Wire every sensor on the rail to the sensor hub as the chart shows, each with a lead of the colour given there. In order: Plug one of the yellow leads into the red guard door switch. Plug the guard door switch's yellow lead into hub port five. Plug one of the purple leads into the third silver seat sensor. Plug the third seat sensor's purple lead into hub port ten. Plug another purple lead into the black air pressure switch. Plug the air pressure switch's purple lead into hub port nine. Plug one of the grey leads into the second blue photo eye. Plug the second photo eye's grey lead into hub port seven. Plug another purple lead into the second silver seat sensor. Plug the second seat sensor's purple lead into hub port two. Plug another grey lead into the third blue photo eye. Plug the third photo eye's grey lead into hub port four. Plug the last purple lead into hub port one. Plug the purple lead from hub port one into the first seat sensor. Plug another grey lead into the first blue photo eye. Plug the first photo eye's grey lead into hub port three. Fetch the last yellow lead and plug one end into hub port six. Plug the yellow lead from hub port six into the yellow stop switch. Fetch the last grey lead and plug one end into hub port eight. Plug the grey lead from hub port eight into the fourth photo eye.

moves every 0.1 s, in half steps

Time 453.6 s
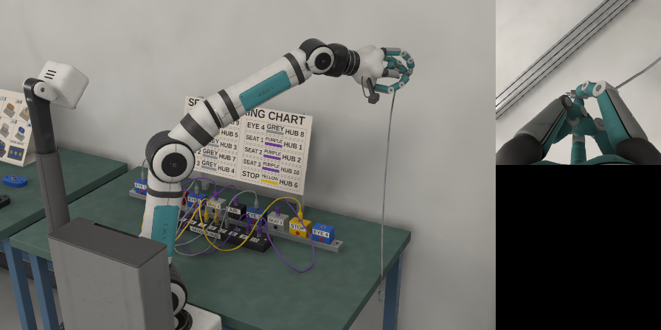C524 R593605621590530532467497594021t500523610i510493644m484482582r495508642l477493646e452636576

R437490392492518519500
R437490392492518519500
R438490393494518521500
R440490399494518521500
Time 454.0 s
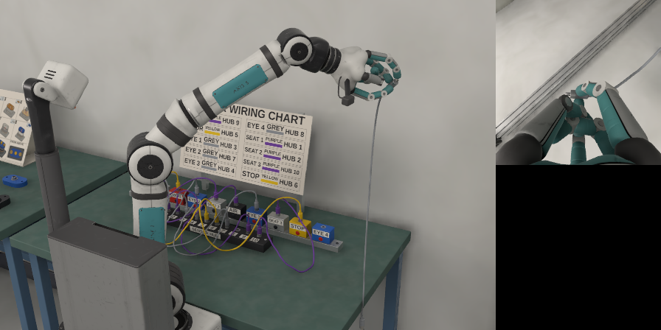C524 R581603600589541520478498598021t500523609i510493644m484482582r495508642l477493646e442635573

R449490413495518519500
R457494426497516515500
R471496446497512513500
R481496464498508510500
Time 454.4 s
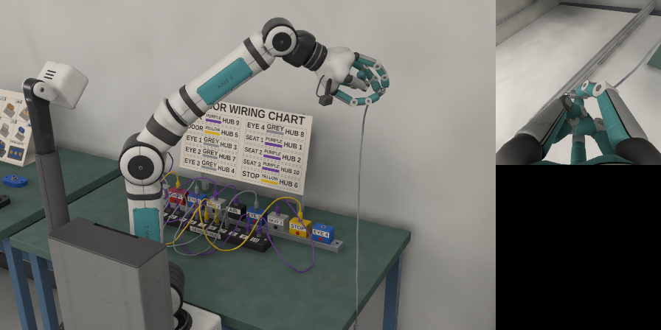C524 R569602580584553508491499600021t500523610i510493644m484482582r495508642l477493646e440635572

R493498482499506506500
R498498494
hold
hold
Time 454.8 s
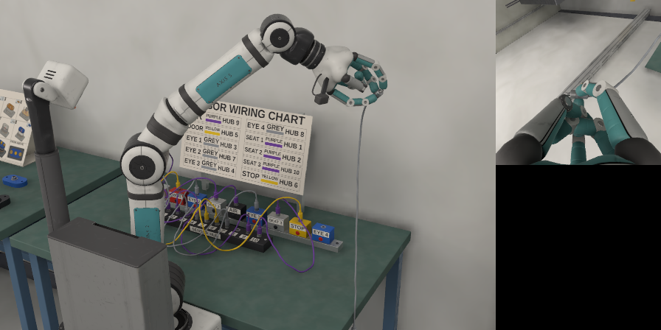C524 R568602578583555506493499600021t500523610i510493644m484482581r495508642l477493646e440635572

hold
hold
R503500500
R503502500
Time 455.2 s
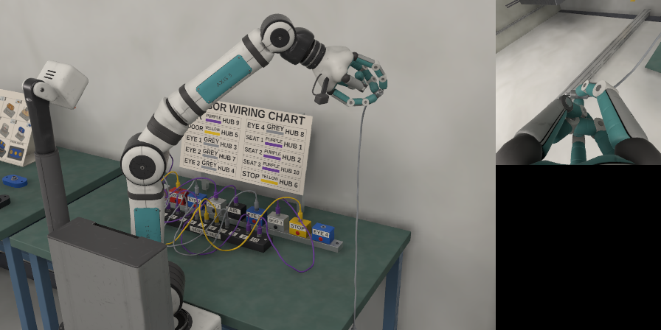C524 R568602578583555506494499600021t500523609i510493644m484482582r495508642l477493646e440635572

hold
hold
hold
hold
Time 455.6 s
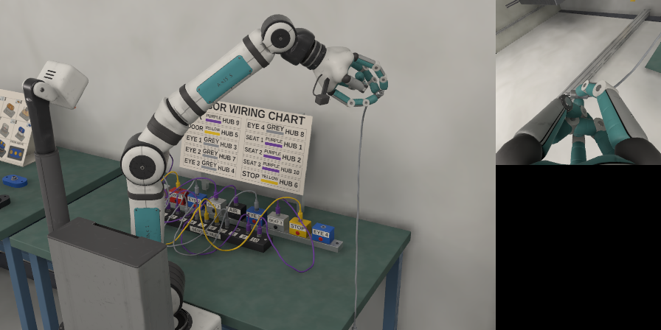C524 R568602578583555506494499600021t500523610i510493644m484482581r495508642l477493646e440635572

hold
hold
hold
hold
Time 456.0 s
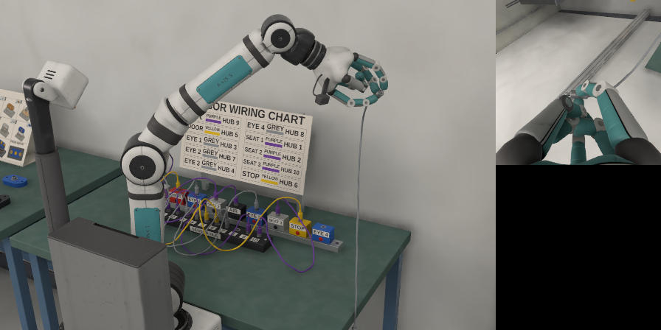C524 R568602578583555506494499600021t500523609i510493644m484482582r495508642l477493646e440635572

hold
hold
hold
hold
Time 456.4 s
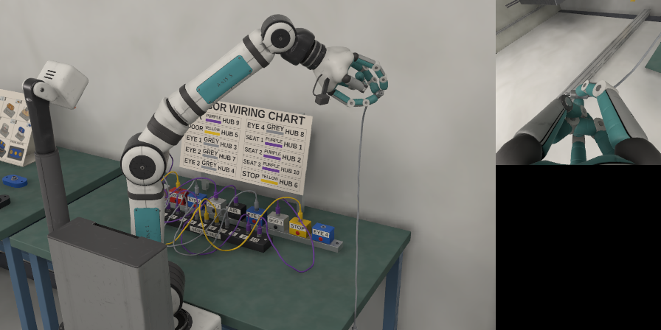C524 R568602578583555506494499600021t500523610i510493644m484482582r495507642l477493646e440635572

hold
hold
hold
hold
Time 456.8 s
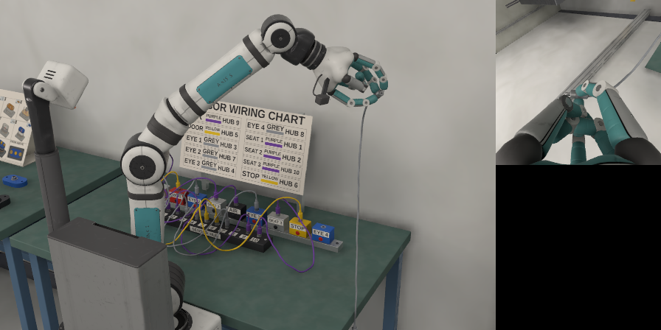C524 R568602578583555506494499600021t500523609i510493644m484482582r495507642l477493646e440635572

hold
hold
hold
hold
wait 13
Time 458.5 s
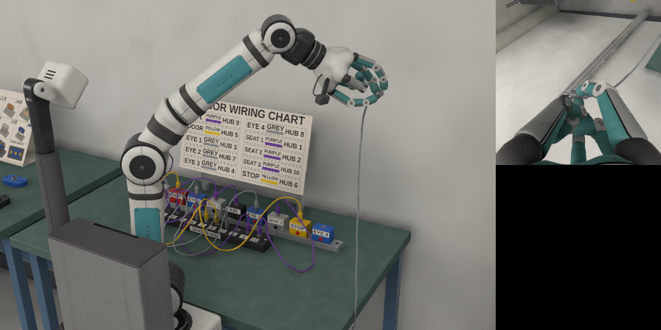C524 R568602578583555506494499600021t500523610i510493644m484482582r495507642l477493646e440635572

hold
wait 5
R504480499508504491500
R510458502519510482500
R515440506530514473500
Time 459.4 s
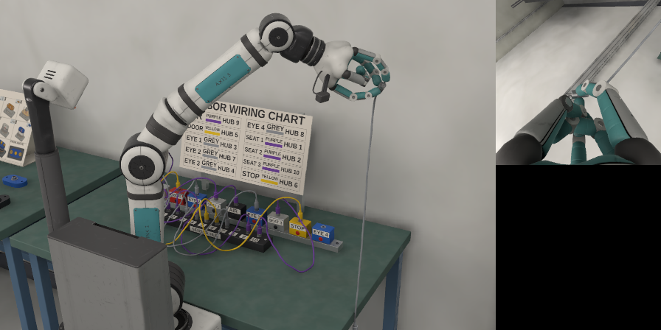C524 R570596579588547507498490599021t500523609i511492645m484482582r498508642l477493646e440635572

R522432511535514466500
R524436517534510469500
R526448522532506473500
R529462526528504477500
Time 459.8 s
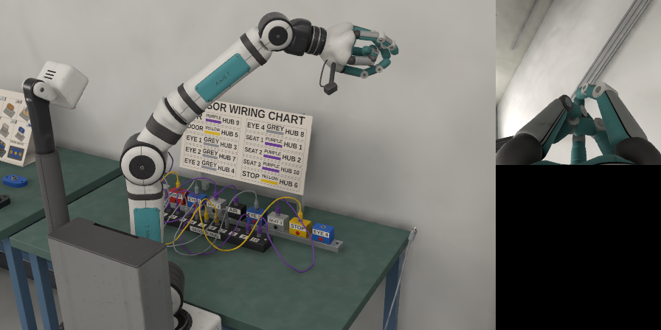C524 R576583583596525509500465594018t500523610i507496642m484482582r499504639l477493646e440635572

R518480516515500487500
R505494506
hold
hold
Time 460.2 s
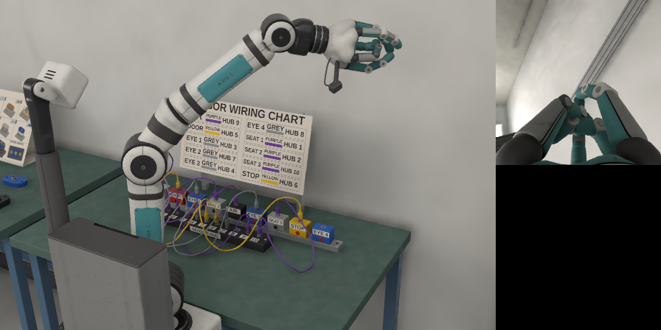C524 R577581584597521510499461592018t500523610i507496642m484482581r499504639l477493646e440635572

hold
R502498499
hold
hold
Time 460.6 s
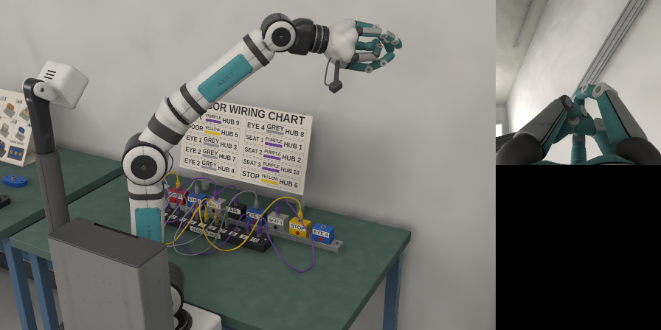C524 R577581584597521510499462592018t500523609i507496642m484482582r499504639l477493646e441635572

hold
hold
hold
hold
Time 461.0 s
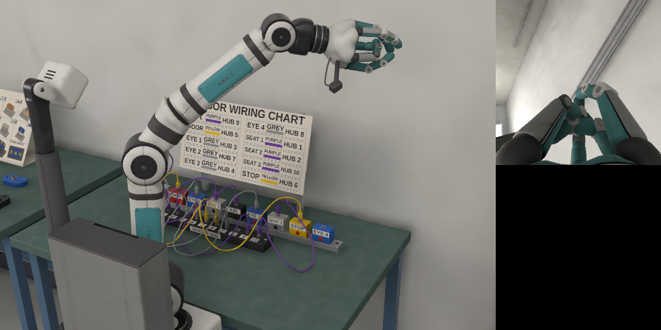C524 R577581584597521510499462592018t500523610i507496642m484482581r499504639l477493646e441635572

hold
hold
hold
hold
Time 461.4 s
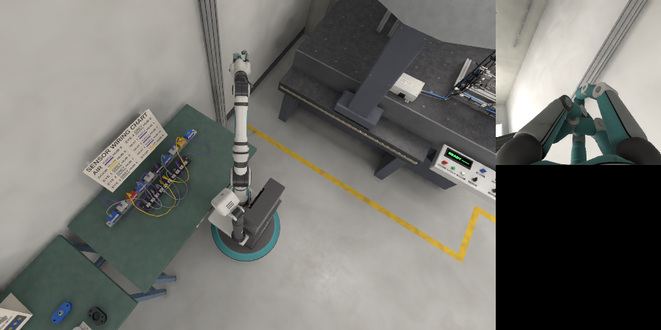C567 R493743499497521598408462505018t500523609i507496642m484482582r499504639l477493646e494797361

hold
hold
hold
hold
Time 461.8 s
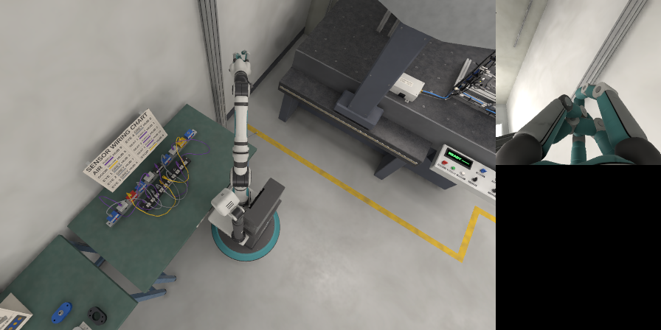C567 R493743499497521598408462505018t500523610i507496642m484482582r499504639l477493646e494797361

hold
hold
E496500
E483501
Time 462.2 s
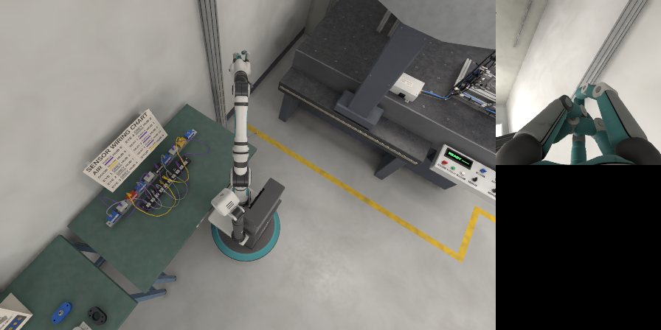C567 R493743499497521598408462505018t500523609i507496642m484482582r499504639l477493646e494797361

E462502
E438503
E413504
E389506
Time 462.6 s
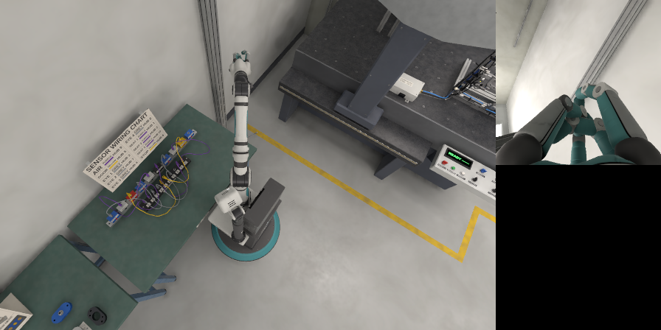C567 R493743499497521598408462505018t500523610i507496642m484482582r499504639l477493646e494797361

E368507
E351507
E337508
E328508
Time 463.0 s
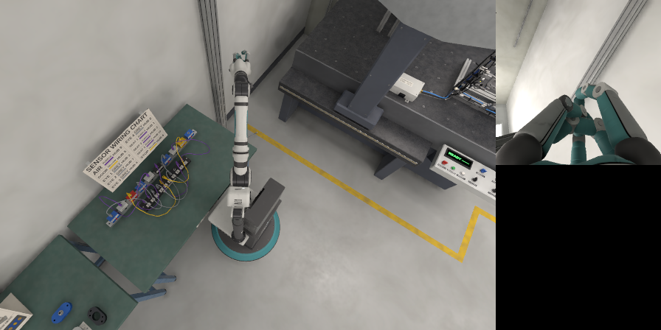C567 R493743499497521598408462505018t500523609i507496642m484482582r499504639l477493646e494797361

E323509
E323509
E327509
E336508
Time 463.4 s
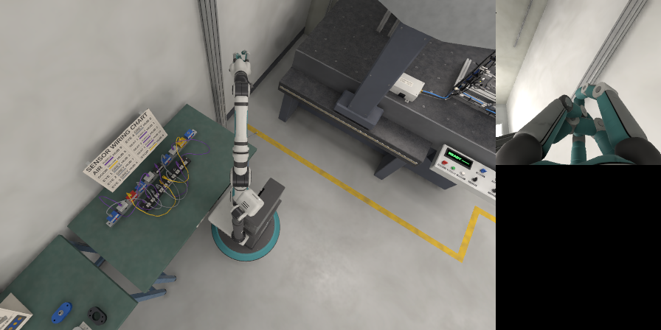C567 R493743499497521598408462505018t500523610i507496642m484482582r499504639l477493646e494797361

E348507
E365506
E386506
E409505
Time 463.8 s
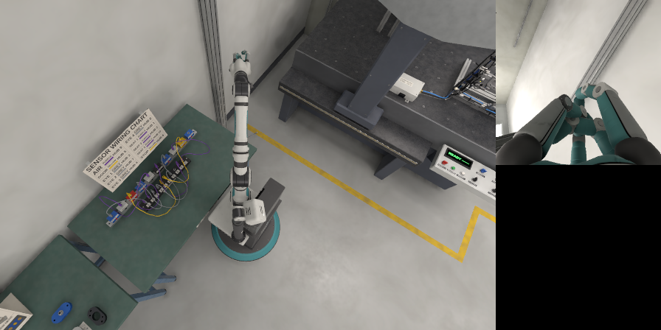C567 R493743499497521598408462505018t500523609i507496642m484482582r499504639l477493646e494797361

E435503
E462502
hold
hold
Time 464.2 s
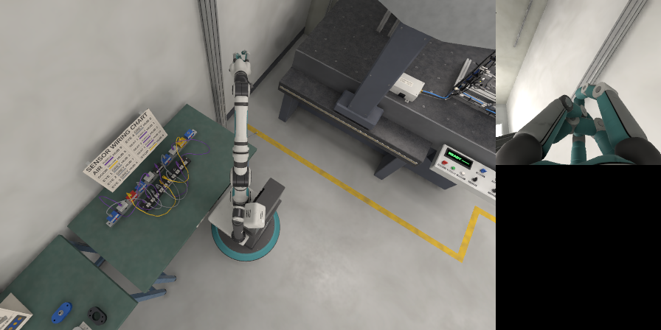C567 R493743499497521598408462505018t500523609i507496642m484482582r499504639l477493646e494797361

hold
hold
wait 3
E510499
E531498
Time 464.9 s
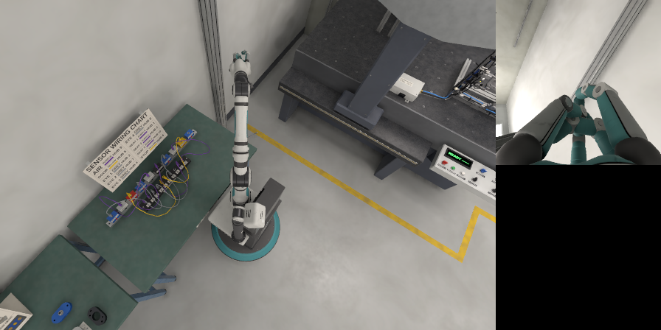C567 R493743499497521598408462505018t500523609i507496642m484482582r499504639l477493646e494797361

E559496
E589494
E615492
E637491
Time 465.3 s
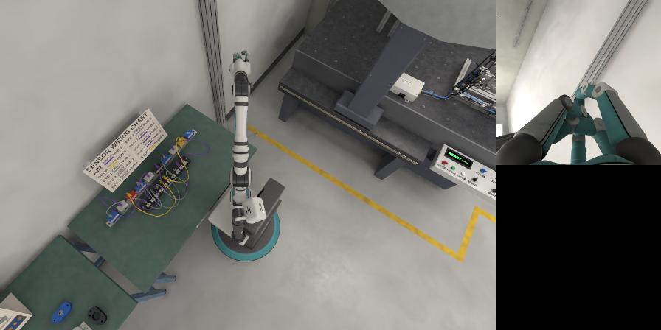C567 R493743499497521598408462505018t500523610i507496642m484482582r499504639l477493646e494797361

E654490
E664489
E667489
E663489
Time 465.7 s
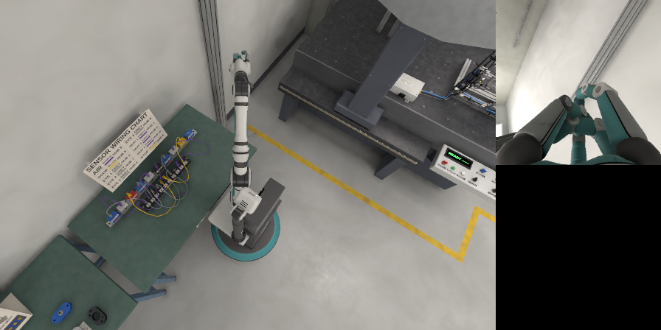C567 R493743499497521598408462505018t500523609i507496642m484482582r499504639l477493646e494797361

E652490
E634491
E611493
E583494
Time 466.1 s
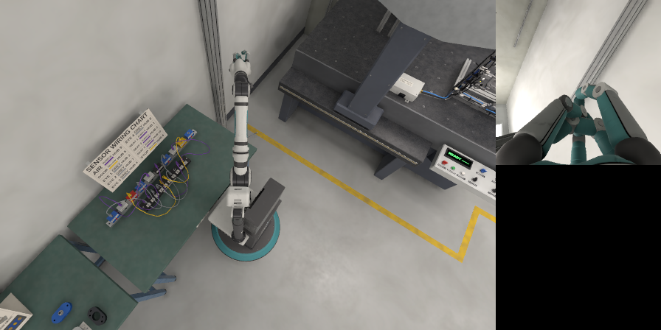C567 R493743499497521598408462505018t500523610i507496642m484482582r499504639l477493646e494797361

E552496
hold
hold
hold
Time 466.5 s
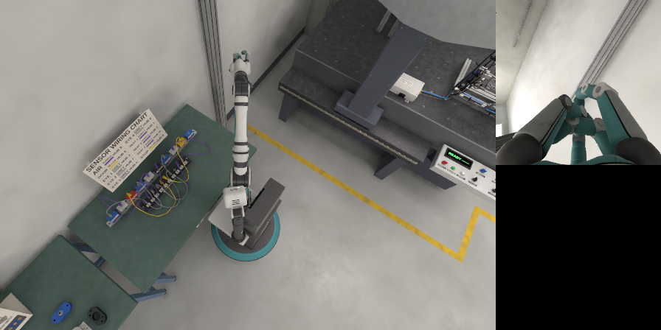C567 R493743499497521598408462505018t500523610i507496642m484482581r499504639l477493646e494797361

hold
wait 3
E512500
E538500
E572500
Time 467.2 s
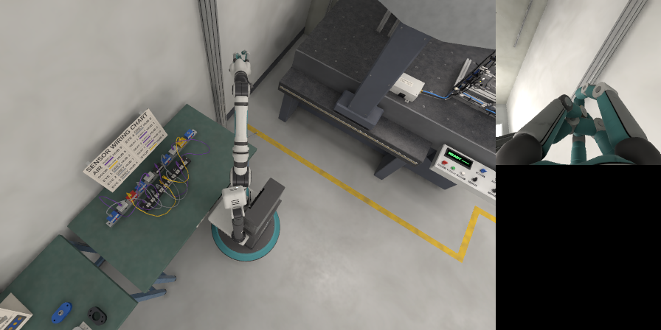C567 R493743499497521598408462505018t500523610i507496642m484482582r499504639l477493646e494797361

E599500
E611500
E604500
E578500
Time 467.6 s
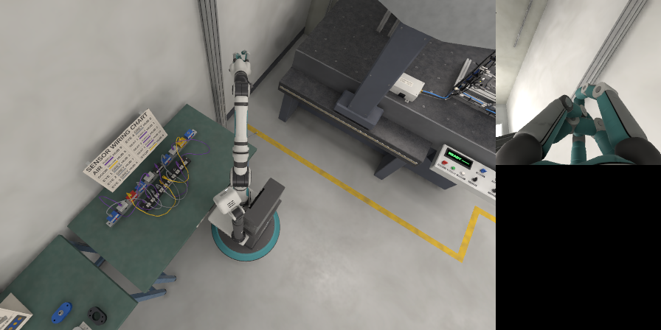C567 R493743499497521598408462505018t500523609i507496642m484482582r499504639l477493646e494797361

hold
hold
hold
hold
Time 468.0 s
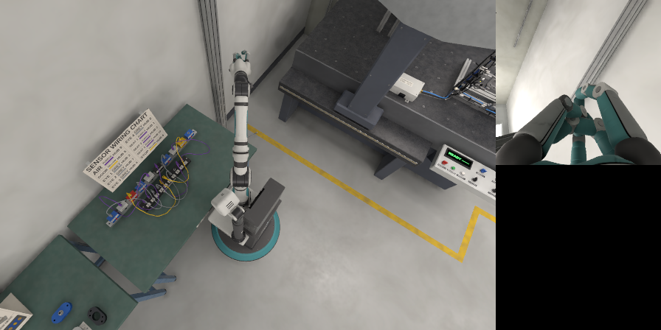C567 R493743499497521598408462505018t500523610i507496642m484482582r499504639l477493646e494797361

hold
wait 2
B499499500
B497496499
R503500500 B494492497
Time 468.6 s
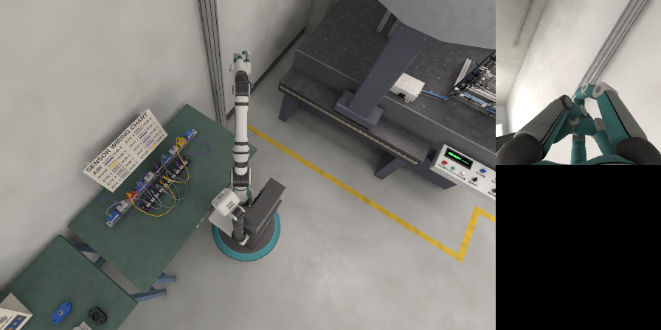C567 R494742499497521598408462506018t500523609i507496642m484482582r499504639l477493646e495797362

B490488496
B486484495
B483480494
B480476493
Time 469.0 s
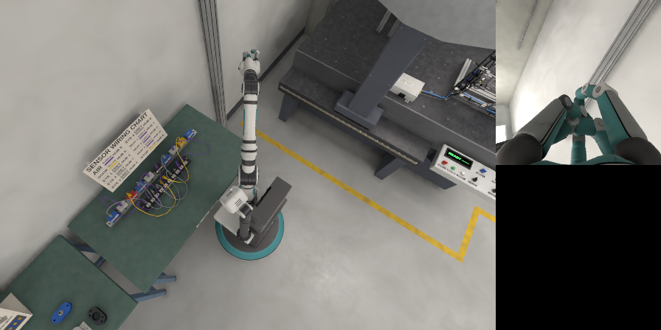C567 R504743501499521598408462507018t500523610i507496642m484482582r499504639l477493646e504797364

B477472491
B474468490
B471465489
B468462488
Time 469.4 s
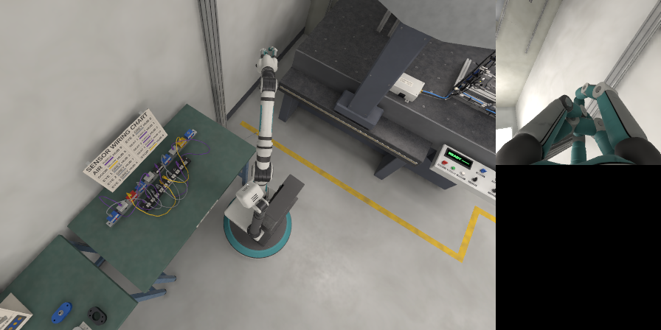C567 R529743506502521598408462510018t500523609i507496642m484482582r499504639l477493646e521797368

B466460488
B464458487
B463456486
B462454485
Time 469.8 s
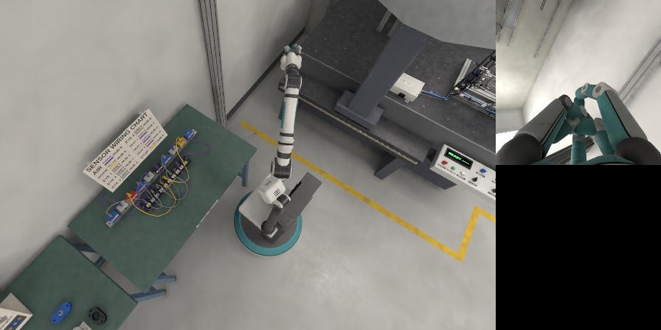C567 R559743511506521598409462514018t500523610i507496642m484482582r499504639l477493646e545797373

B460453485
B459452485
B459451485
B460451485
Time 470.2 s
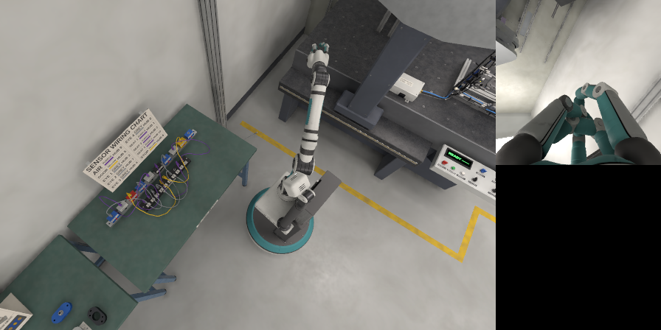C567 R594743515510521597409462518018t500523609i507496642m484482582r499504639l477493646e573797378

B460452485
B460453485
B461454486
B462455486
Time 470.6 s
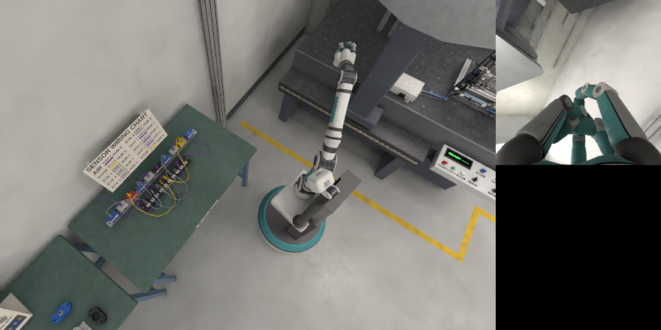C567 R627743517515521597410462522018t500523610i507496642m484482582r499504639l477493646e601797381

B464457486
B466459487
B468462488
B470465489
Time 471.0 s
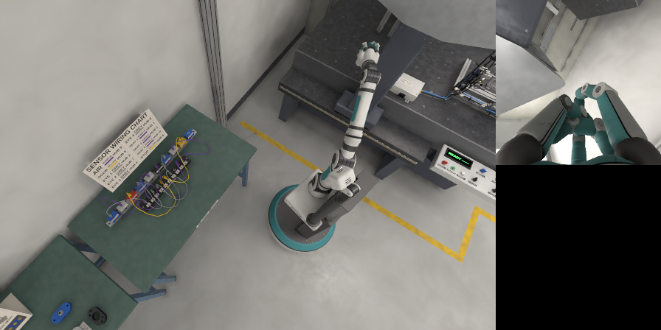C567 R656743518519521596411462526018t500523609i507496642m484482582r499504639l477493646e625797383

B473468490
B476471491
B479474492
B482478493
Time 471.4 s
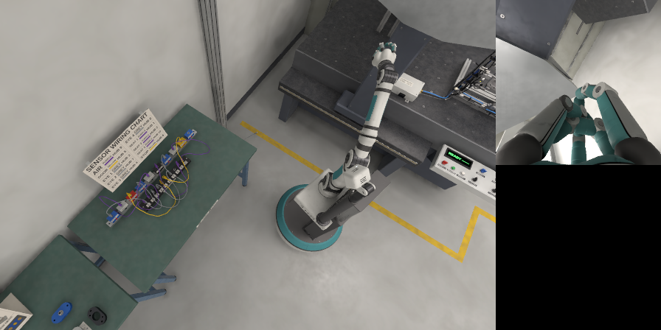C567 R674743517521521595412462528018t500523609i507496642m484482582r499504639l477493646e642797384

B485483495
B489487496
B493491497
B496495499
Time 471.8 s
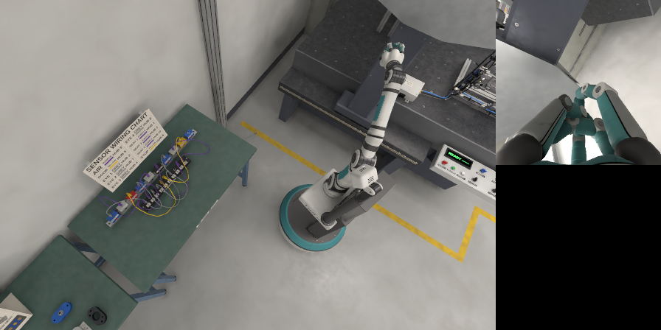C567 R685743517522521595412462529018t500523610i507496642m484482581r499504639l477493646e650797384

hold
hold
hold
hold
hold
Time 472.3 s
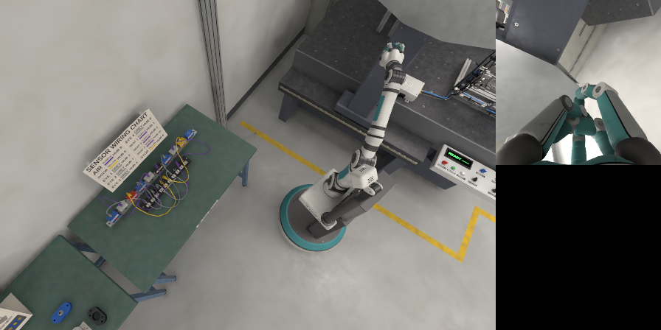C567 R684743517522521595412462529018t500523609i507496642m484482582r499504639l477493646e651797384

R490516517496498502500
R477536538492496505500
R460564562486492508500
R443584578482490510500
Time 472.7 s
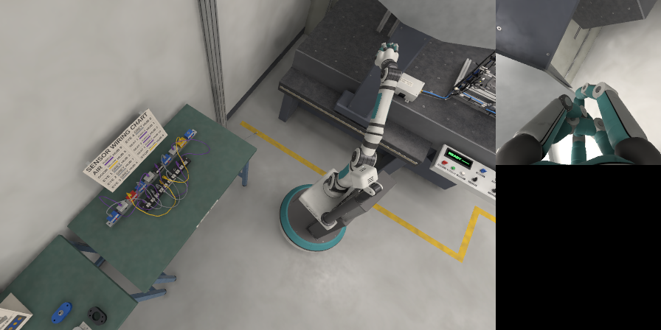C567 R679751525518528594413460528018t500523610i507496642m484482581r499504639l477493646e651797388

R431598587479490511500
R423606584479490511500
R418612577479490508500
R413612569479490508500
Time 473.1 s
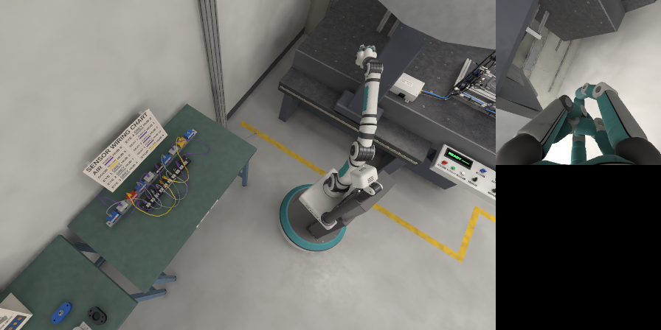C567 R662774543509543590414459529018t500523609i507496642m484482582r499504639l477493646e652798399

R410614562477492507500
R410616555478494505500
R410618548476494504500
R409620541477494503500
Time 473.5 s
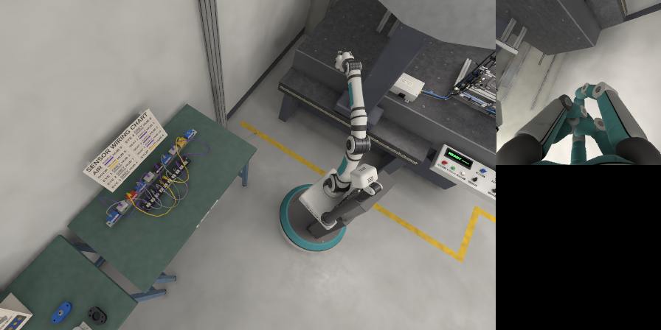C567 R642801555503559581414460532018t500523610i507496642m484482582r499504639l477493646e649800410

R409622534478494501500
R409624526478496501500
R410628517477496500500
R411630511478496498500
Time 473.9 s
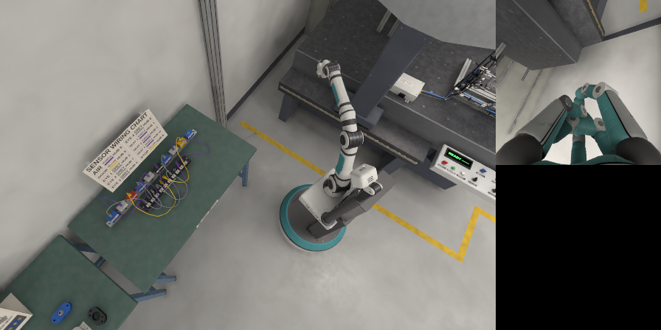C567 R621829562501572570413466536018t500523609i507496642m484482582r499504639l477493646e643805420

R415630504479498496500
R417632498478500494500
R421634491478500494500
R425636485479500492500
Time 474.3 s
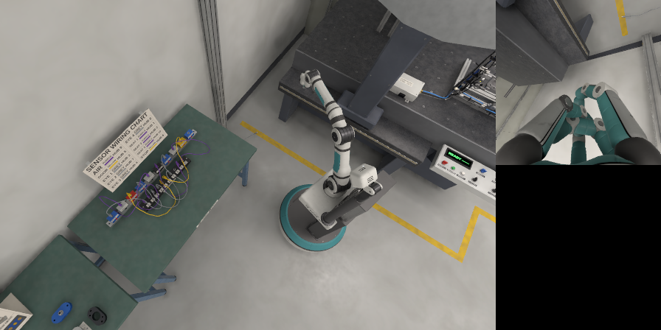C567 R603859562504582557411476540018t500523610i507496642m484482582r499504639l477493646e635811430

R430638476480500490500
R435642472480502490500
R441644466480502487500
R449644461481502486500
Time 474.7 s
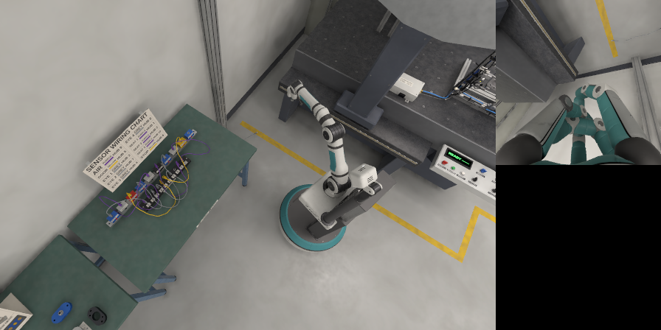C567 R588891555512589544411491544018t500523609i507496642m484482582r499504639l477493646e625819438

R457644455483504485500
R465644450483504482500
R473646444483504482500
R483646440485506482500
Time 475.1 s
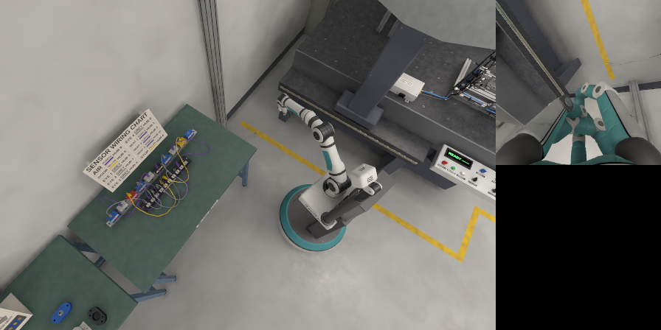C567 R581920546523592532411506546018t500523609i507496642m484482582r499504639l477493646e615830444

R495644439487506478500
R505644435487506476500
R517642431487506476500
R528638428490506475500
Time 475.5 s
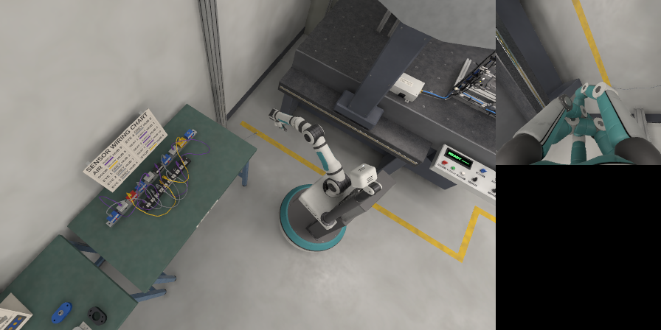C567 R580952532540589522417526549018t500523610i507496642m484482581r499504639l477493646e605844448

R539634425492506474500
R549630424492508474500
R559624423494508475500
R565614427495506474500
